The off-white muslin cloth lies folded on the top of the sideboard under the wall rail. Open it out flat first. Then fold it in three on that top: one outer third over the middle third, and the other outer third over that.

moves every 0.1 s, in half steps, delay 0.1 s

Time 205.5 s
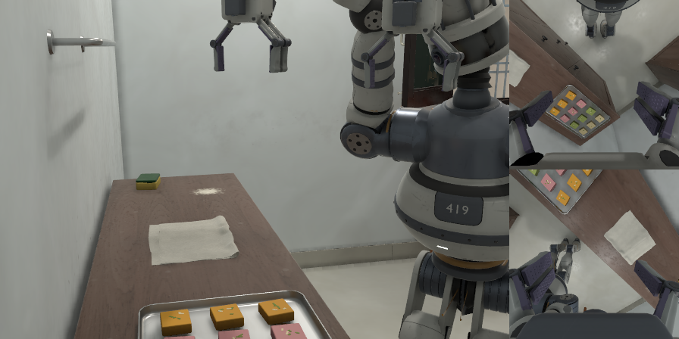C513 R497508500500600500417500556120e557481511 L563515470500600500583500444120e624484457

hold
R500502500
R497510501501502496500
R494524504504504489500e482500502
R490540509509506482500e470500506
R489556513511508476500e459502509
R490570518513510469500e448508509
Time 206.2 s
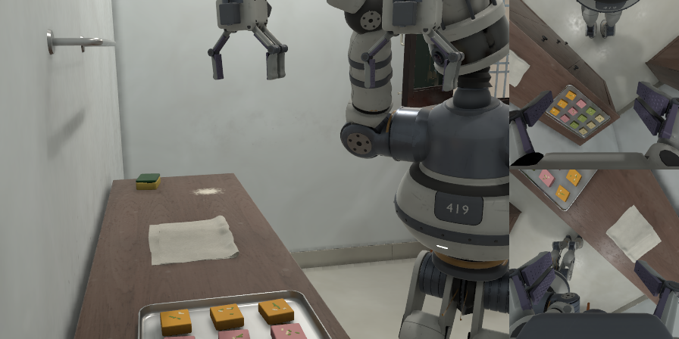C513 R496515502509599504419505559120e551481512 L563515470500600500583500444120e624484457

R493580521517510464500e438510512
R498590525520510460500e430512518
R504598525525508458500e423518520
R510600527528504457500e417526524
R515600529528500457500e413532531
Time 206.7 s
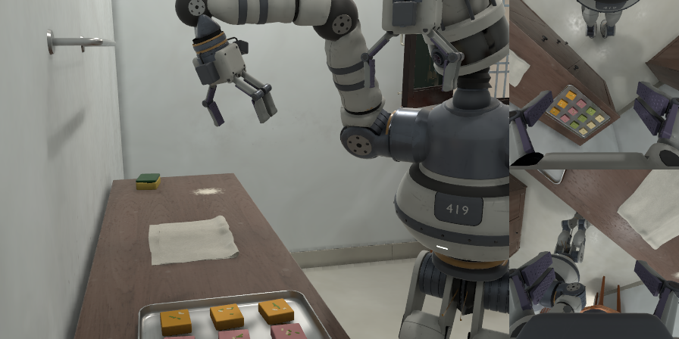C513 R495535507540590517428519567120e537484515 L563515470500600500583500444120e624484457

R521600531525496458500e410540538
R524592529524490462500e414546544
R524588528522486467500e415556549
R524582523515484476500e421560557
R521576520508482484500e424566564
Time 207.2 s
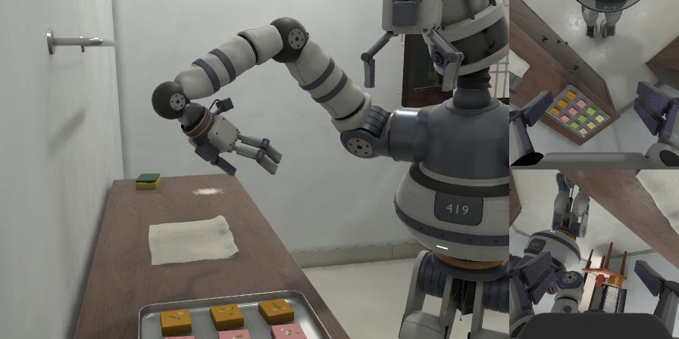C513 R501560515567563540433527569120e514496524 L563515470500600500583500444120e624484457

R516570516501482492500e434570574
R509564510494486500500e441576577
R501558504487492508500e453576585
R490548499479500518500e463574587
R480540497476510526500e474574593
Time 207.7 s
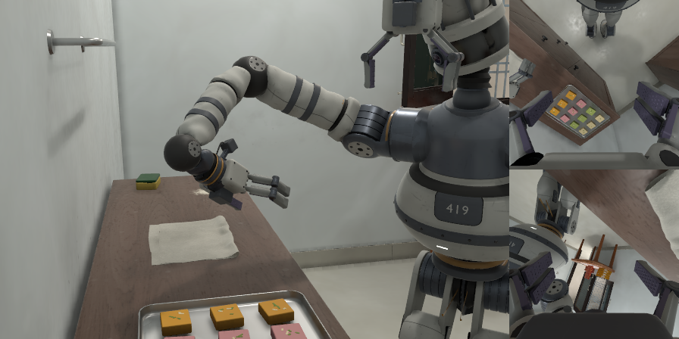C513 R504580518562561549425530558120e496519547 L563515470500600500583500444120e624484457

R469532498474520531500e485572592
R456526497473528535500e497572592 Le498504499
R446514502474534538500e509568588
R440502513476542538500e519558583
R437498522478546537500e525552581
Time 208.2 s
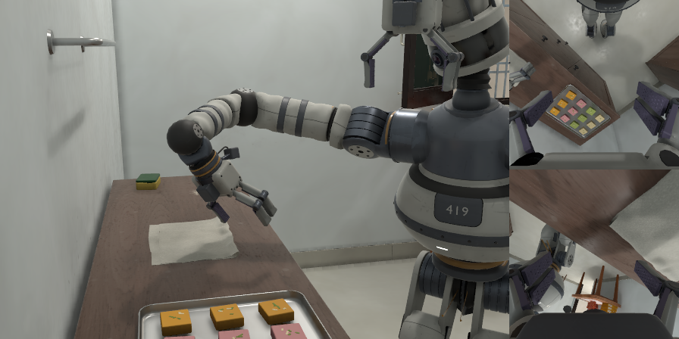C513 R493586518547586520431522569120e495536570 L563515470500600500583500444120e624485457

R434490530481548536500
R435486539486548533500
R438482544487548531500e531536557
R445480547490544528500e531524551 Le504496501
R454480545494538523500e528518542
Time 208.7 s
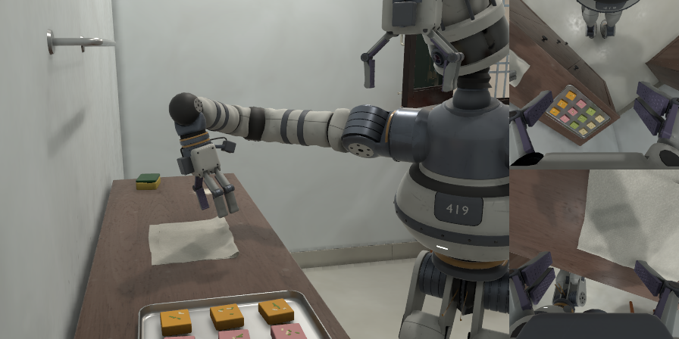C513 R478583527523597492459518589120e502546585 L563515470500600500583500444120e624484457

R466486543496530518500e521518531
R474486533497522516500e517512523
R483490524499516510500e512504515
R492496510e504500506
Re499500502
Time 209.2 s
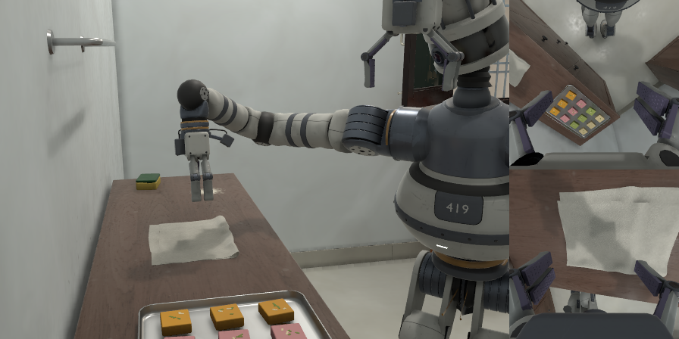C513 R469579537503598482482518597120e508549593 L564515471500600500583500444120e624484458

hold
hold
hold
R501510498502500501493 L496506492500516500496
R501520496506500502487 L493512485500530500492
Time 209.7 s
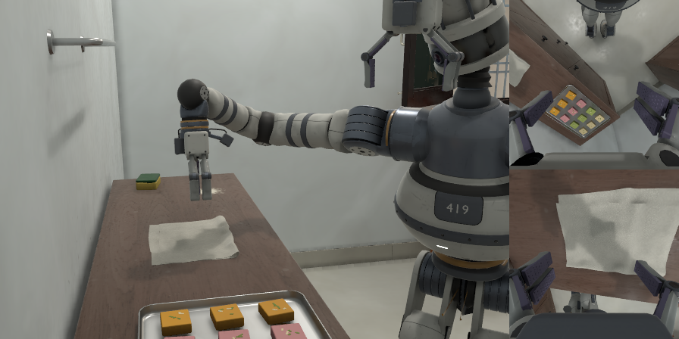C513 R468579537503598483482518597120e508549593 L563515470500600500583500444120e624484458

R503524497506500502500 L491516482500538500500
R503524497506500500480 L491514482500538500488
R501526498506500500500 L491514484500538500500
R501524496506500502477 L491514482500536500496e490518480
R503524497506500502500 L491514482500536500500
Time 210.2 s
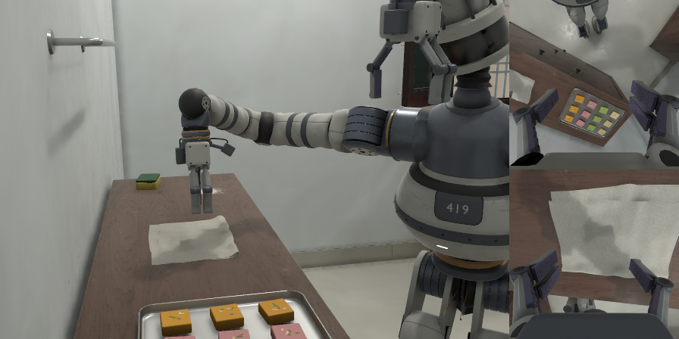C513 R469585536502599488482512598100e508549593 L561518466500600500561500421108e622487454

R501524496506500502494 L491514482500538500496
R501524498506500502500 L491514484498538499500
R503526499506500500494 L491516484498536499497
R501524496506500500500 L491516482500536500500
R501524496506500502493 L491514482500538500496
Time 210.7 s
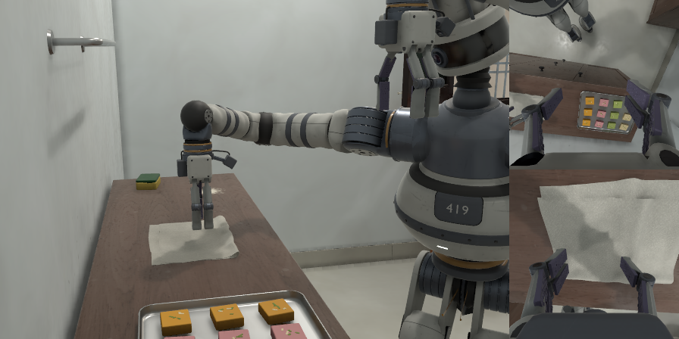C513 R469592535501600494482506598081e507549592 L559522462500600500531500405097e620491450

R501524496506500502500 L491514482499538502500
R501524496506500502497 L491514484500536500500
R501524498506500502500 L493510485500530500500
R501524498 L495508490500524500500
R503524499 L498506495499514502500
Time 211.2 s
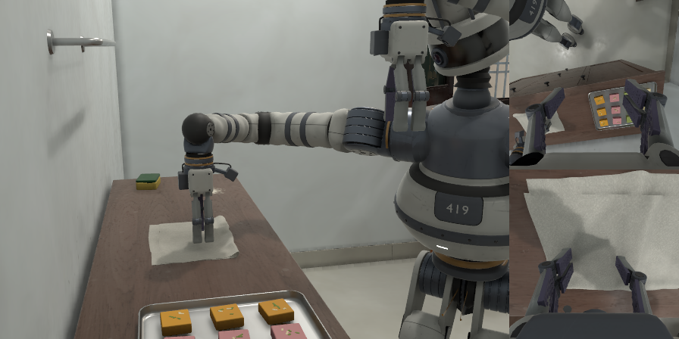C513 R470598535500600500482500598070e506549591 L557526457500600501499501400092e618494447

R502522501500500500500 L499504497498504499497e501496504
R500522500 Le502494507
R499520502 L498498499500500500500
R499518502
hold
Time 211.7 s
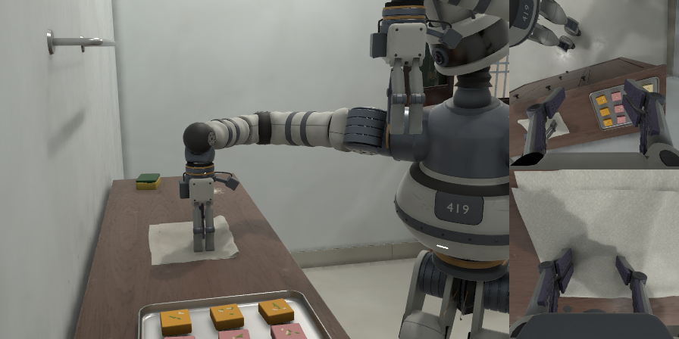C513 R470603534499600500482500598071e506548591 L557526456500600500492500400090e618494447

hold
L497500501
hold
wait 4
L496498501
hold
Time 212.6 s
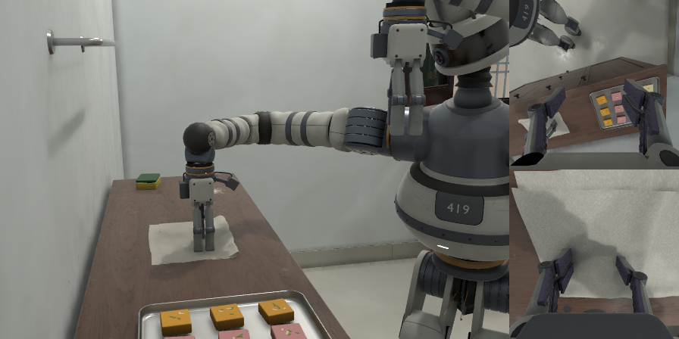C513 R470603534499600500482500598071e506549591 L557527456500600500492500400090e618494447

hold
L496500501
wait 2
R499510502 L493508495497514501500
R501504498 L489518488497530503497
R514504484 L488524485497538503500
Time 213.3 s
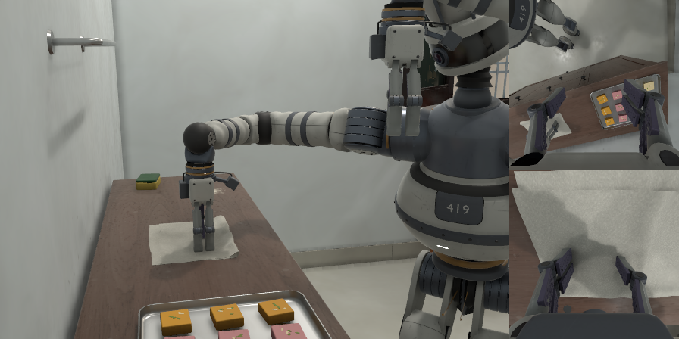C513 R470602534500600500482500598070e506549591 L556528456500600499486499401089e618494447

R528504468500500500497 L488522485497538501495
R539504456500500500490 L489522483497538501500
R541504449501500498490 L489524483497538503500
R545504446501500498490 L491524484497538503500
R546504446 L491522484497536503496
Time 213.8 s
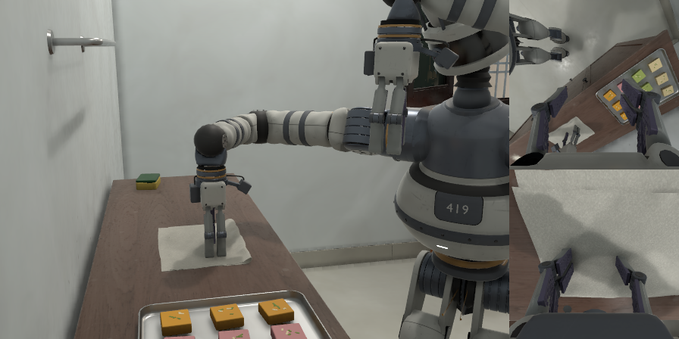C513 R478602525499600500482500598070e504547588 L553534452497600497452496412085e618497443

R548506447501498498505 L488524485497538503500
R546508446 L488524485497538503500
R545506446 L489522483495536502500
R546504448500500500497 L491522484497536503496
R546504446 L488522485497538503500
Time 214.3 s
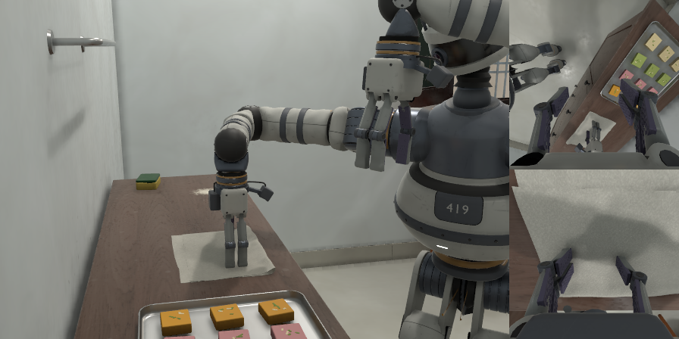C513 R491602509499600500481500598071e497542576 L550540447493600496423492436076e618501439

R546504446 L488524485497538503500
R546504446501500498496e481490445 L488524487497536503500
R546504448501500498508 L489522490497536501497
R539506454 L487520489497538503500
R532502464 L486522491497538503500
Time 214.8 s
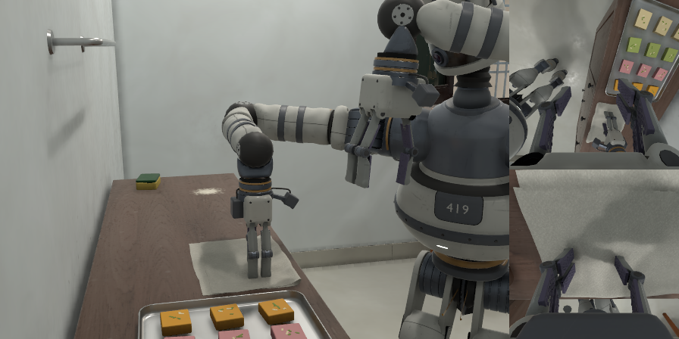C513 R501602497499600501482499598067e494540565 L547545444490599496408489463073e617505436

R520482479 L487522493497536503500
R506460494499498497497 L485520495495536502496
R488444517498494493500 L486520497495536502500
R475444540500492487493 L484522498494538504500
R458460564501486479500 L481524500493536508500
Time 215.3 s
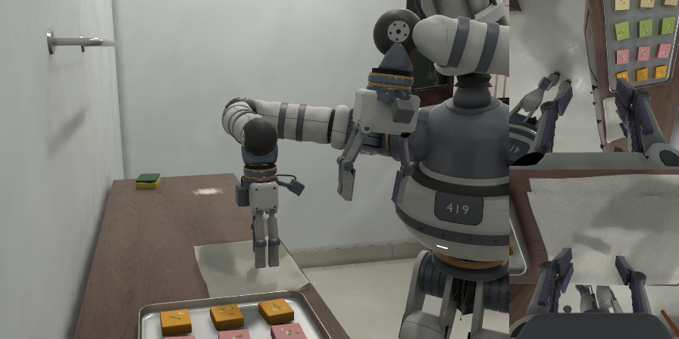C513 R502592498504600500478501598069e494537565 L543551443486599497401486500070e616509434

R448476581503482473488 L480526502490534511496e503520484
R443486590504480472500 L480524503489534513500
R443488590503478473485 L479524505490534511500
R447488585502480475500 L478522509490534511500
R451490578502482475500 L477524511489534513496
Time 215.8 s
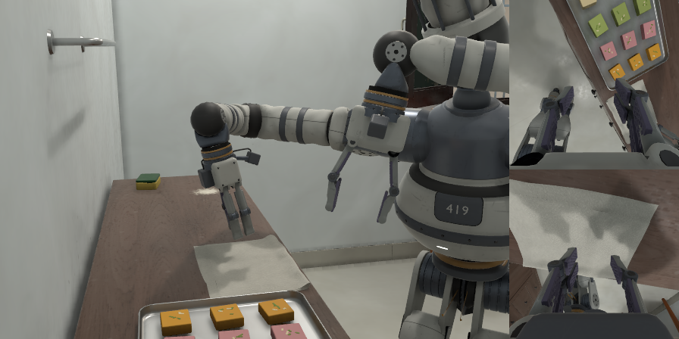C513 R488587519527596503462508592054e499542579 L538558444475597494408478532066e617513431

R462492561502486482500 L476522513489534513500
R472494543504488489500 L476522513490534511500
R487498525504494495500 L476522515490534511500e496520492
R495500509503498499497 L475522517490534511497e494524492
L475522517489534513500
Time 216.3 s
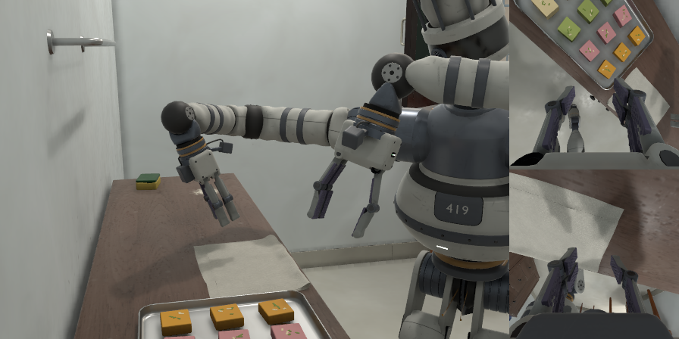C513 R482586529537593506456512589054e499543580 L531563448463593494425474561059e616518429

R500500500 L474520514489534513500
L474518514490534511500
L472520518490534511496
L467524522489532513500
L457528527490532516500e482530502
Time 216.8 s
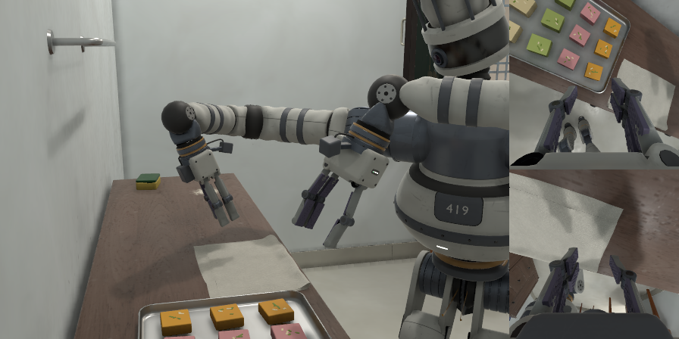C513 R482586529536593506456511589051e499543580 L524569452452588498450475583055e614522428

L438536538491528520500e466540511
L420542546490524522500e453542526
L414544552492524523500e448542535
L411540554492524523497e450542540
L416538551492522523500e451544542
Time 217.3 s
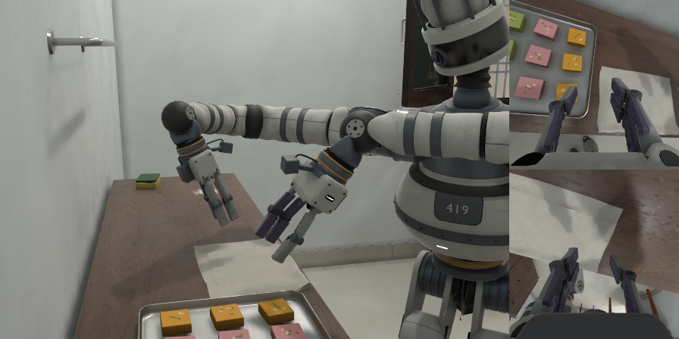C513 R482586529536593506456511589051e499543580 L506578463439579504474476593055e605530433

L423534545492518523500e458544542
L439526536493514519500e468536536
L457518525495510513500
L478510514497506508500
L492502504
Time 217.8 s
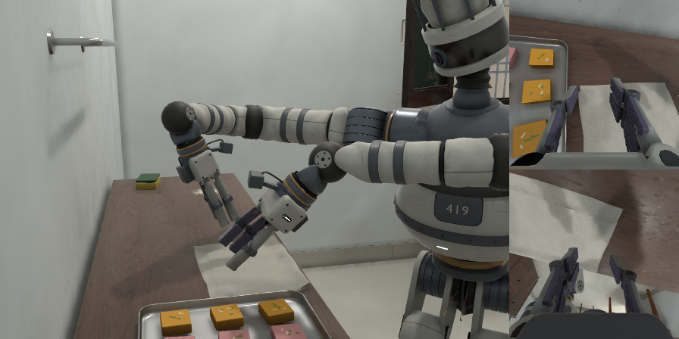C513 R482586529536593506456511589051e499543580 L490586473429570509491479597052e594541444

hold
hold
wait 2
L503500499
hold
L501500498
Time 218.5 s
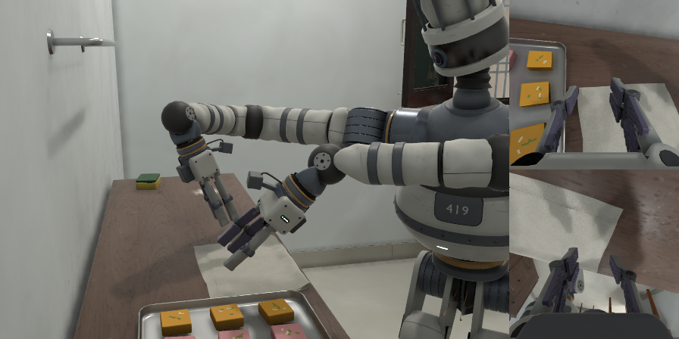C513 R482586529537593506456511589051e499543580 L490586472429570509491479597052e594541444

hold
hold
hold
R500520494500500500494 L499520508501500498494
R502538488500498500487 L499538515501498496487
R503548484 L498548518499498496500
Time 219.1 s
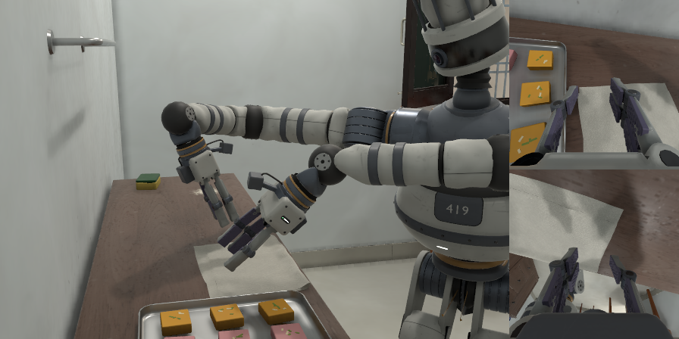C513 R482589528537593506456511589051e499543580 L490588473429570509491478597052e593542445

R503544484 L498546518499500496500
R501538490500500500500 L500538513e493524513
R499530496 L500530506e498522506
R500524500 L500524500e499516504
R500522500 L500524500
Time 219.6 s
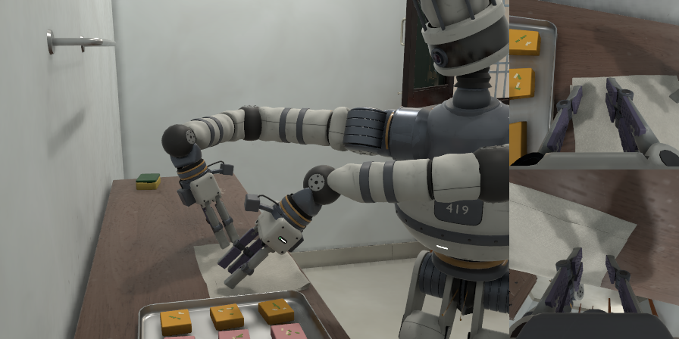C513 R482599526537593507455511589038e498543578 L490598476431572509490479597039e592547448

R500514500 L500512500
hold
hold
L500506500
R500502500498500499490 L500504500501500498490
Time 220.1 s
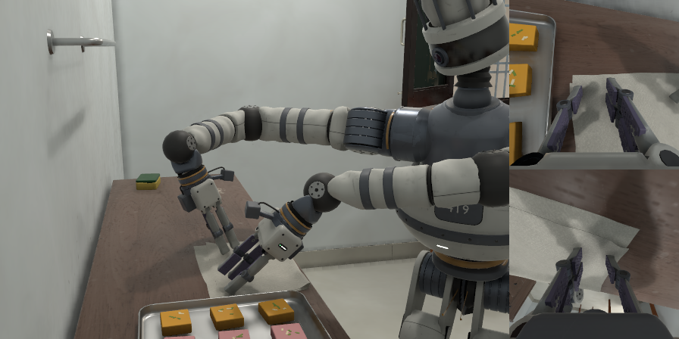C513 R482601526537593507455511589038e498543578 L490600476431572508490479597038e592548448

L500502500
R501500498498496499481 L501502503503496499480
R500500494494488498500 L502500507509490499500
R501500492492484497490 L501502509513486498473
R501500490494484500490 L501500509513488498500
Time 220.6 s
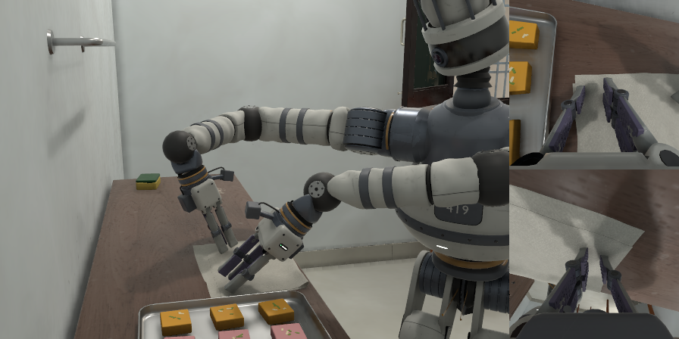C513 R482601525537593507451513586016e498543577 L490600477431572508486476596011e592548448

R501500490496490501485 L501500509509492499495
R501500490 L500500511504496499495
R501500490 L500500511
R503500492 L501498509
R502500494 L500498506
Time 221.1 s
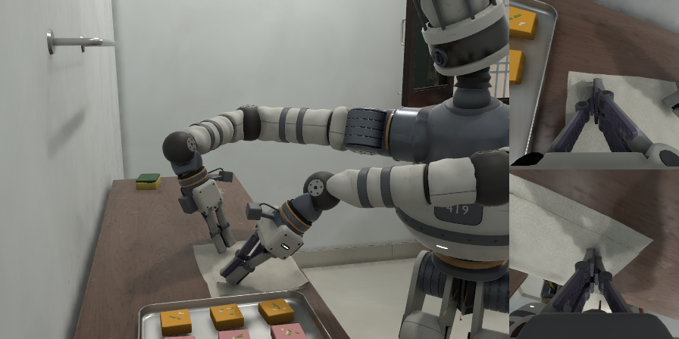C513 R483601522537593507445515582000e497543576 L490600479431572508480470594000e591548449

hold
hold
hold
R500492500500500500538 L500494500500500500538
R499486502 L501486498498502499500
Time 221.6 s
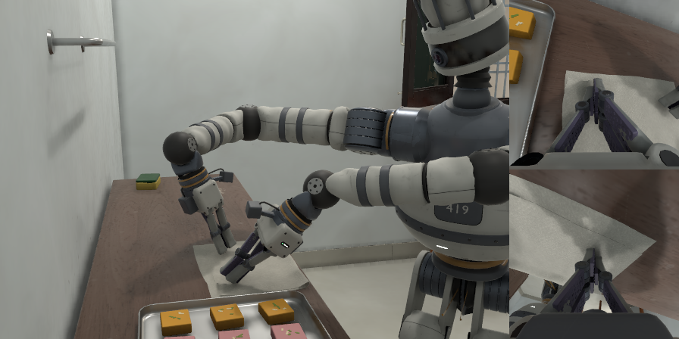C513 R483601522537593507446515582000e497543576 L490600480431572508481471594002e591547449

R497486514504512499500 L500486487489510500500
R495490526510524501500 L497492478482518502500
R497496520508518501500 L497496484487514502500
R499498508 L498498493
Le501508498
